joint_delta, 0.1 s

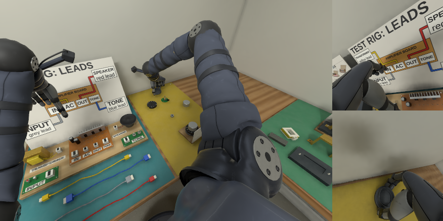R joints -55 134 14 77 85 -50 100, 581 -568 15, 0 0 -100, 34 -94 0, 54, tips 16 13 124, 24 81 125, 7 82 125, -10 41 56, -21 41 51. L joints 71 -16 -36 74 9 -110 41, 604 -87 189, 0 0 -100, -100 0 0, 96, tips 15 12 123, 21 -106 124, 4 -106 125, -13 -107 122, -28 -104 102. Torso joints 563. Camera 102 -65 480, 45 -57 -68, -78 -62 0

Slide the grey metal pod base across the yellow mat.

R510486490507490504497485t499517498i499491499m500491498r500501499l500500500 L501499499499500500500500
